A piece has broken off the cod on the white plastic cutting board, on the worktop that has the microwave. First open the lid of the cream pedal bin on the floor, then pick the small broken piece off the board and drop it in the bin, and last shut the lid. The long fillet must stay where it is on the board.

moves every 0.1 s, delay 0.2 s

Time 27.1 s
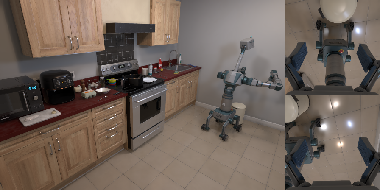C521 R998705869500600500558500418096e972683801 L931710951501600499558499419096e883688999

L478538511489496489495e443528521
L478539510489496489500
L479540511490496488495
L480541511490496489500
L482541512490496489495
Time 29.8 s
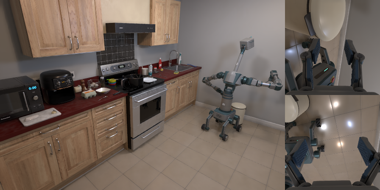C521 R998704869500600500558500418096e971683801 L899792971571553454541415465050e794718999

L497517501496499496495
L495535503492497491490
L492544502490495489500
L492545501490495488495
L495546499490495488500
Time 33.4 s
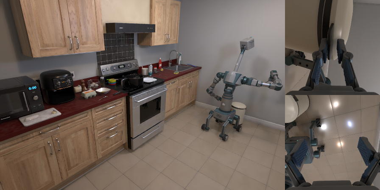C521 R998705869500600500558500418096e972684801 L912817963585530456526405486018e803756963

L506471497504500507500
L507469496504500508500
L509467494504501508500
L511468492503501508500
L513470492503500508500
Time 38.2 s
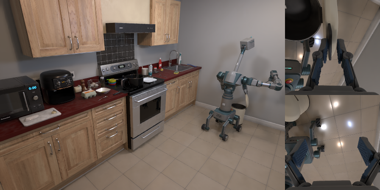C521 R998705869500600500558500418096e972683801 L959760938532593484582464456018e874742976

hold
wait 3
L500498499
L502498497500500501500
L503497496
L503496496500500501500
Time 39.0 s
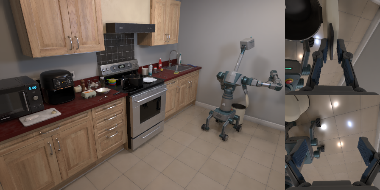C521 R998705869500600500558500418096e972683801 L958760938533593483582463456018e874742976

L504497497500500501500
L504497497500500502500
L504497497501500502500
L504497498
L504497498501500501500
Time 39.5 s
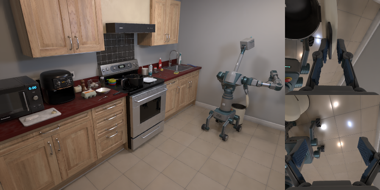C521 R998705869500600500558500418096e972683801 L961759936530594483583466456018e877740974

L504497498501500501500
L504498497501500501500
L504498498501500501500
L504498498501500502500
L503497497
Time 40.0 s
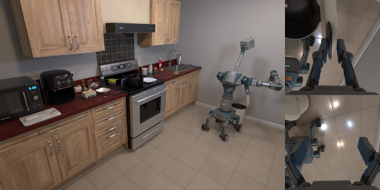C521 R998705869500600500558500418096e972683801 L964759935527595486584469455018e882738972

L503497497500500501500
L504497498501500501500
L504498498501500501500
L504498497501500502500
L504498497
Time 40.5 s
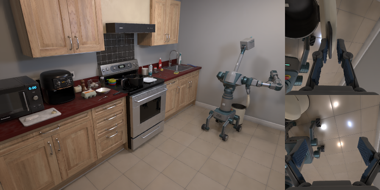C521 R998705869500600500558500418096e972683801 L966758933524596487585472455018e885736970

L504498498501500501500
L504498498501500501500
L504498498
L504498498500500501500
L504498498501500502500
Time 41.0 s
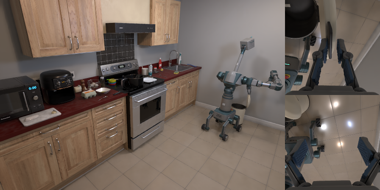C521 R998705869500600500558500418096e972683801 L969758932522597489586475455018e888734968

L504498497501500502500
L503498497
L503498498501500501500
L503498498501500501500
hold
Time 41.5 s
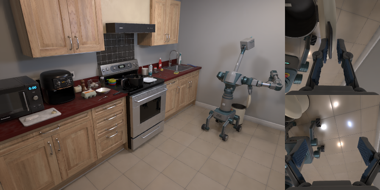C521 R998705869500600500558500418096e972683801 L972758931519598490586479454018e892731965

hold
hold
hold
L498493501
L496486502
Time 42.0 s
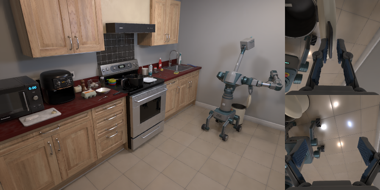C521 R998705869500600500558500418096e972683802 L973758930518598491587480454018e893730965

L496476503
L495470503500500500507e508484510
L488465506501503501500e508474524
L481464511502506502513e504468534
L474468517502508503500e498467540
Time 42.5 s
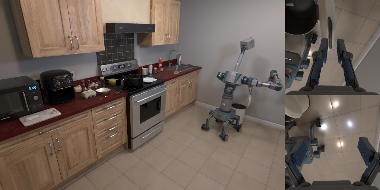C521 R998705869500600500558500418096e972683802 L971748931518598491586480454022e894727967

L470474521502508504506e492467542
L467479523501508504500e487467542
L466482524501508503507e482466542
L465486525502508503500e479465540
L464489526502508504506e476464537
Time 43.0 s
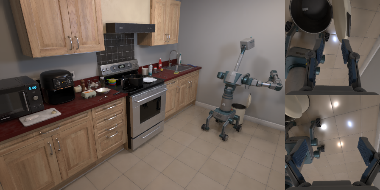C521 R998705869500600500558500418096e972683801 L954733943512599493579486440044e889707994

L463491527501508504500e472465534
L463493528501508504507e469477528
L463494528502508504500
L463496528502508504506
L463497528502508503500
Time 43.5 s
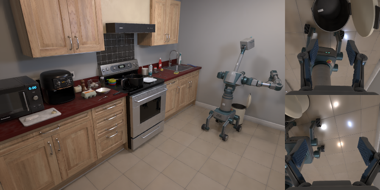C521 R998704869500600500558500418096e972683801 L937729956507600495570492430057e877693999

L464497528502508503507e465495517
L464498527502508504500e464485516
L466499525502507503500e466485513
L478499516501504502500
hold
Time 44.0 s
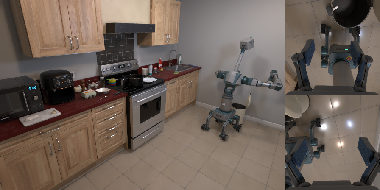C521 R998704869500600500558500418096e971683801 L919728971502600499560498420070e858689999

L499499501
hold
hold
hold
hold
hold
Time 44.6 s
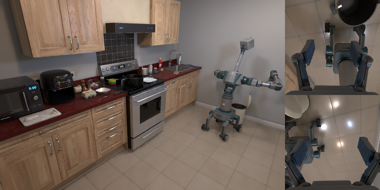C521 R998705869500600500558500418096e972684801 L915728974500600499558499418070e852687999

L498499501
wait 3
R499497500 L499497499
R498494500e501496502 L499493498e503499498
R498489500e500492502 L499489498e502496496
R498485500e499488502 L499485499e500493495
